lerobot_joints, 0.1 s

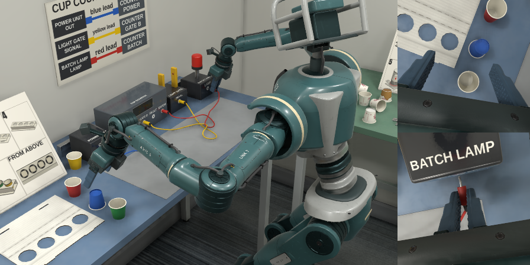R joints 102 48 -112 81 89 -62 35, 599 -318 48, 33 0 -94, -1 -100 0, 11. L joints 100 99 -87 107 84 -75 17, 416 535 153, 49 8 -87, 16 -99 0, 80. Torso joints 314. Base. Camera -502 1324 940, 51 -71 -49, -82 -58 -2
{"right_j1.pos": 101.7, "right_j2.pos": 48.4, "right_j3.pos": -112.4, "right_j4.pos": 81.3, "right_j5.pos": 88.8, "right_j6.pos": -61.6, "right_j7.pos": 34.9, "right_grip.pos": 10, "left_j1.pos": 100.5, "left_j2.pos": 98.9, "left_j3.pos": -86.9, "left_j4.pos": 106.6, "left_j5.pos": 83.6, "left_j6.pos": -74.6, "left_j7.pos": 17.0, "left_grip.pos": 73, "t1.pos": 314.1, "forward.pos": 0.0, "left.pos": 0.0, "turn_left.pos": 0.0}

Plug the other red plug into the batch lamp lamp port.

{"right_j1.pos": 101.5, "right_j2.pos": 47.9, "right_j3.pos": -112.2, "right_j4.pos": 80.4, "right_j5.pos": 89.0, "right_j6.pos": -61.6, "right_j7.pos": 34.5, "right_grip.pos": 0, "left_j1.pos": 100.5, "left_j2.pos": 98.9, "left_j3.pos": -86.9, "left_j4.pos": 106.6, "left_j5.pos": 83.6, "left_j6.pos": -74.6, "left_j7.pos": 17.0, "left_grip.pos": 73, "t1.pos": 314.1, "forward.pos": 0.1, "left.pos": 0.0, "turn_left.pos": 0.0}
